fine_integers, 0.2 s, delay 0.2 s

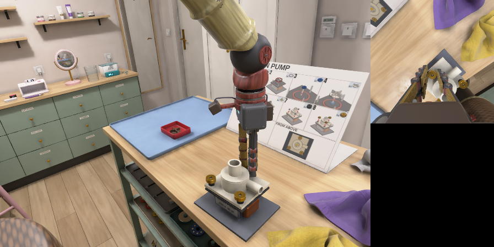R 626 -73 99, 1 0 -100, -65 -76 0, 26. Camera 209 -385 466, 54 73 -42, 77 -63 -11
62638,-7321,9930,-29450,10892,-140,2569

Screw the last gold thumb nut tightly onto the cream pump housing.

62762,-7164,9926,-30713,6528,-124,3232
